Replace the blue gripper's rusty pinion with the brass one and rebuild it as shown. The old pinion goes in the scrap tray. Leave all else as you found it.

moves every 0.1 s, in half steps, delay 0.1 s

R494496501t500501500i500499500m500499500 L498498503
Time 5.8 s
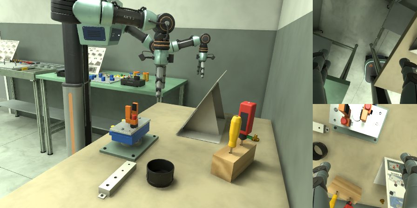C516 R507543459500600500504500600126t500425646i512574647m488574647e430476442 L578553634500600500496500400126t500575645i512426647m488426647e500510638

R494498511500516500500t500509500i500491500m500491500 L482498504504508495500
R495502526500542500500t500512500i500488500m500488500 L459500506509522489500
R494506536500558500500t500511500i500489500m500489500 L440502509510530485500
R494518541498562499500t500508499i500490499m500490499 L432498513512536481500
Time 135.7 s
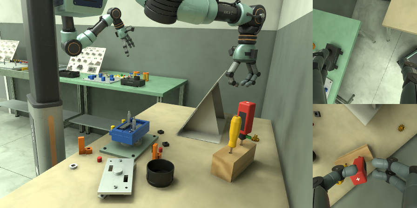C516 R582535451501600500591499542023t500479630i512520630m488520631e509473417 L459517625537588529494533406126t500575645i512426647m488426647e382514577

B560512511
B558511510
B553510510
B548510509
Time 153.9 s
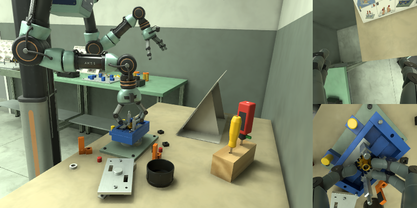C516 R481578455508600503593492536023t500478630i512518630m488518630e399512442 L502517585547588506448533421126t500575645i512426647m488426647e412514582

R497498500t500503499
hold
R497492500t500496500i500505500m500505500
R494462498
R486434492499498502500
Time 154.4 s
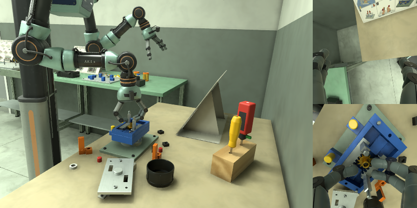C516 R481576455507600503593492536022t500480629i512519630m488519630e398512441 L502517585547588506448533421126t500575645i512426647m488426647e412514582

R455442467498494503500
R423470442498494503500
R408508426499494504500
R410538417499492504500
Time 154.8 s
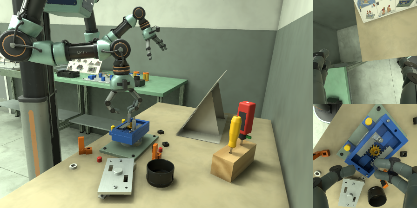C516 R473566449506600502592494539030t500476629i512523630m488523630e391507430 L502517585547588506448533421126t500575645i512426647m488426647e412514582

R420554411499492504500
R424556410499494504500
R428558408499494504500
R432558408498494503500
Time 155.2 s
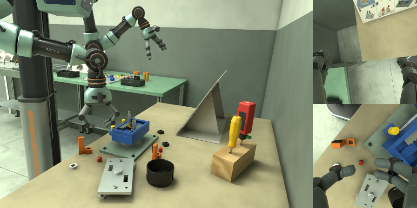C516 R454576430503600501590497544031t500476629i512523630m488523630e384489402 L502517584547588506448533421126t500575645i512426647m488426647e412514582

R443554420498494503500
R452552432
R469546455499498502500
R481538475
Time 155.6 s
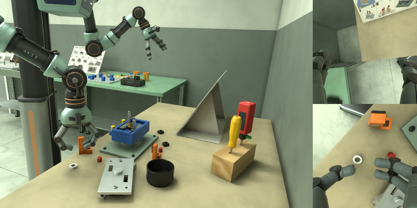C516 R442588413500600501588500547031t500476629i512523630m488523630e385479391 L502517584547588506448533421126t500575645i512426647m488426647e412514582

R493520492
R498506499
hold
hold
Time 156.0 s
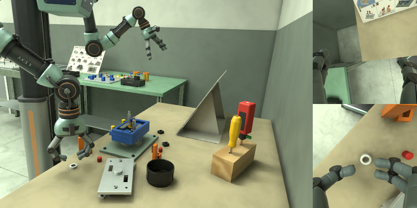C516 R440593409500600500588500548031t500476629i512523630m488523630e384481394 L502517584547588506448533421126t500575645i512426647m488426647e412514582

R499512504
R498524506
R498528503
R499524502
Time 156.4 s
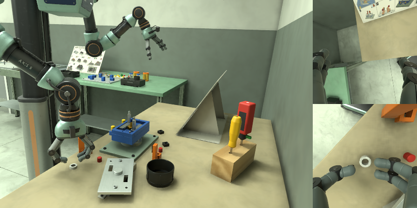C516 R440596410500600500588500547031t500476629i512523630m488523630e384483396 L502517584547588506448533421126t500575645i512426647m488426647e412514582

R499522502
R499518502
R499510502
hold
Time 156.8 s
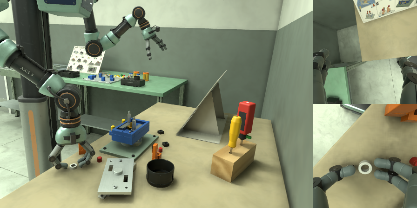C516 R440601410500600500588500548031t500476629i512523630m488523630e384488400 L502517584547588506448533421126t500575645i512426647m488426647e412514582

R500498500
hold
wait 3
R500500497
hold
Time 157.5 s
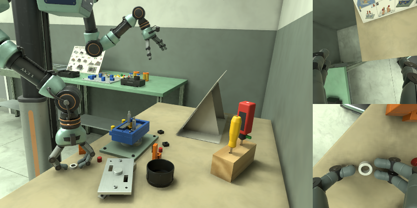C516 R440602410500600500588500547031t500476629i512523630m488523630e384488401 L502517584547588506448533421126t500575645i512426647m488426647e412514582

R500498500
hold
hold
Rt500506500i500495500m500495500
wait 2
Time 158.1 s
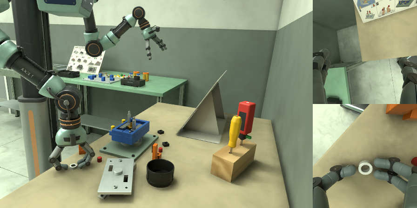C516 R440602409500600500588500548026t500478629i512521630m488521630e384488401 L502517584547588506448533421126t500575645i512426647m488426647e412514582

Rt500503500i500495500m500495500
Rt500502500i500496500m500495500
Rt500502500i500495500
Rt500498500i500498500m500495500
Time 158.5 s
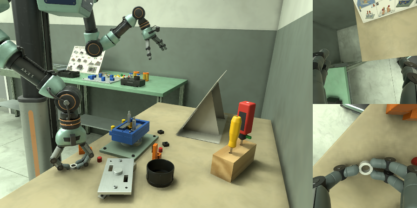C516 R440602409500600500588500547017t500482630i512516630m488516630e384488401 L502517584547588506448533421126t500575645i512426647m488426647e412514582

Rt500500499m500500499
Rt500502498i500499499m500499499
hold
Rt500504498i500498499m500498499
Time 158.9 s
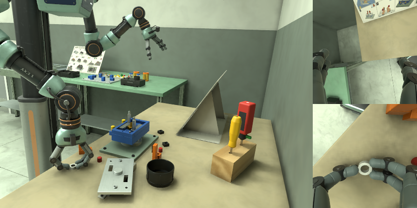C516 R440602409500600500588500547017t500481629i512515630m488515630e384488401 L502517584547588506448533421126t500575645i512426647m488426647e412514582

Rt500503499
hold
hold
R500488500i500497499m500497499
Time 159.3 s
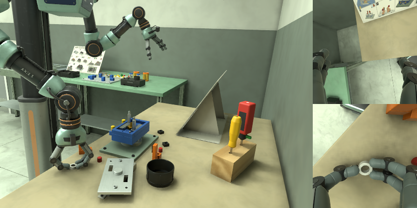C516 R440602409500600500588500547016t500482629i512515630m488515630e384488401 L502517584547588506448533421126t500575645i512426647m488426647e412514582

R500472503
R505454514
R511438529
R526428554
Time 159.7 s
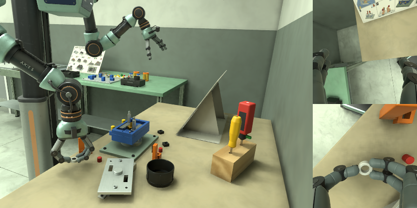C516 R441595411500600500588500547016t500482629i512515630m488515630e384484397 L502517584547588506448533421126t500575645i512426647m488426647e412514582

R540424575
R552426589
R559434590
R569438590
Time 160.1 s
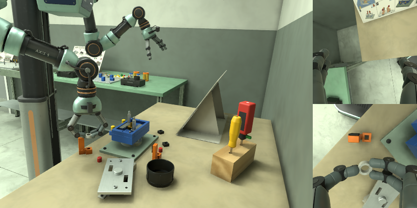C516 R451579427500600500588500547015t500482629i512515630m488514630e383486399 L502517584547588506448533421126t500575645i512426647m488426647e412514581

R575444586
R581450581
R588458579
R583476565
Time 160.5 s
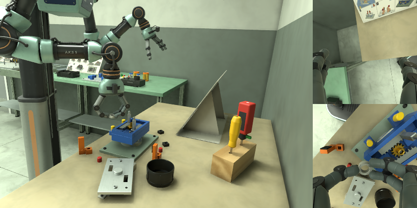C516 R467568445500600500588500547015t500482629i512515630m488514630e389504423 L502517585547588506448533421126t500575645i512426647m488426647e412514581

R573492550
R546512529
R526524513
R509520502
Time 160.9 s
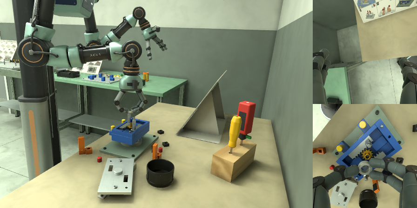C516 R481568455499600500588501548015t500482629i512515630m488514630e402513443 L503517585547588506448533421126t500575645i512426647m488426647e412514581

hold
hold
hold
R499516502506500489500
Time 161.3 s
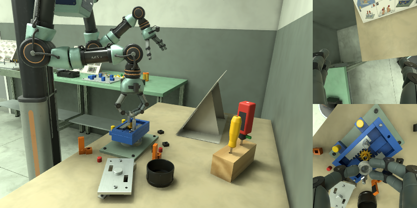C516 R482569455500600500588500548015t500482629i512515630m488514630e403513444 L502517585547588506448533421126t500575645i512426647m488426647e412514582

R496534502510500480500
R493536499507500485500
R494526498503500492500
R497520500
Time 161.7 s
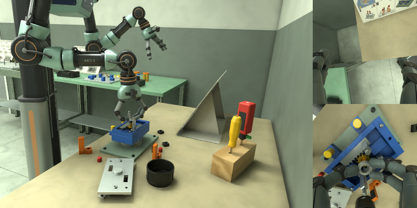C516 R482576455509599505588490547015t500482629i512515630m488514630e398512441 L502517585547588506448533421126t500575645i512426647m488426647e412514582

R500518500
R500520500t500502500i500497498
R497522500
R497514500
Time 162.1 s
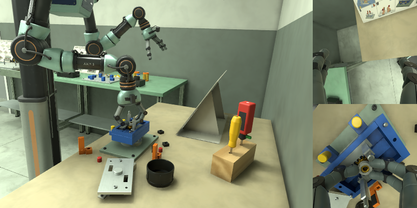C516 R482580455509599505587489547016t500482629i512515630m488514630e398512441 L502517585547588506448533421126t500575645i512426647m488426647e412514582

hold
hold
hold
Rt500501501i500498499m500498499
Rt500501500i500499500m500499500
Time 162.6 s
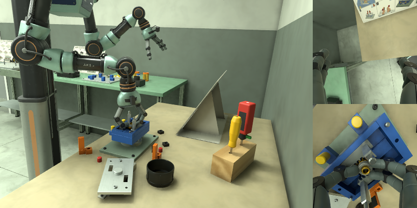C516 R482581455509599505587489547015t500482628i512515630m488514630e398512441 L502517585547588506448533421126t500575645i512426647m488426647e412514582

Rt500499500i500501500m500501500
Rt500498500i500502500m500502500
Rt500496501i500504500m500504500
Rt500496501
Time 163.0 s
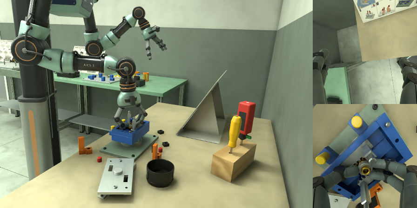C516 R482581455509599505587489547017t500482627i512516630m488516630e398512441 L502517585547588506448533421126t500575645i512426647m488426647e412514582

Rt500496501
Rt500496502
R497498498t500496502
R497482498t500496502
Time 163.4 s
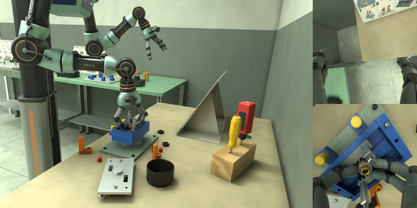C516 R482581456510599505587489547022t500480627i512519631m488519631e398512441 L502517585547588506448533421126t500575645i512426647m488426647e412514582

R497466500t500496502
R497472500t500500501i500501500m500501500
Rt500502500
hold
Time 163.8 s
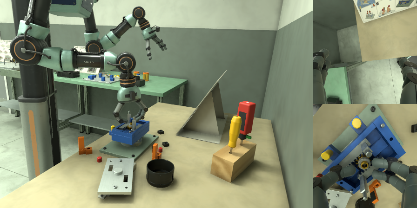C516 R482577455510599505587489547026t500477630i512520631m488519631e398512441 L502517585547588506448533421126t500575645i512426647m488426647e412514582

Rm500501500
R501494496t500497500i500504500m500505500
R507478475500504500500t500488501i500513501m500513501
R512466449499508502500t500485507i500520512m500520512
R514482411498516503500t500478515i500524516m500524516
